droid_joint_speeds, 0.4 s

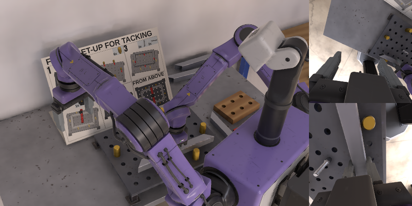R joints 114 19 59 116 82 72 -7, 381 -25 96, 0 0 -100, -96 28 0, 30. L joints 161 18 13 85 8 -95 40, 519 275 376, 0 0 -100, 0 -100 0, 94. Torso joints 748. Base. Camera -244 767 1226, 50 -55 -66, -72 -69 3

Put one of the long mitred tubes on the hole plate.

[-0.07, -0.03, -0.04, -0.03, -0.06, -0.06, 0.05, 0.79, 0.00, 0.00, 0.00, 0.00, 0.00, 0.00, 0.00, 0.00, 0.000, 0.000, 0.000, 0.000]
